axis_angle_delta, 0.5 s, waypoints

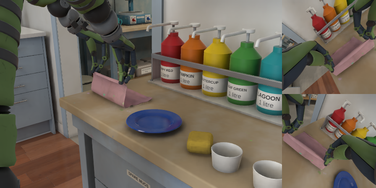R 583 134 954, 0 -1 -100, 99 14 -1, 0, tips 15 31 146, 23 45 144, 6 45 143. L 590 313 954, 0 0 -100, -97 23 0, 0, tips 14 -30 146, 23 -43 144, 6 -43 143. Camera 25 -624 1234, 60 72 -33, 77 -64 -1

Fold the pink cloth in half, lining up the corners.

right position: 8.5 -0.6 -3.2; rotation: 0.05 1.00 0.00 3.0; gripper: 0.0; thumb: 0.0 0.2 0.0; index: 0.0 0.0 -0.1; middle: 0.0 0.0 -0.1
left position: 8.2 -0.7 -3.2; rotation: 0.35 0.93 0.08 3.0; gripper: 0.0; thumb: 0.0 -0.3 0.0; index: 0.0 0.1 0.0; middle: 0.0 0.1 -0.1
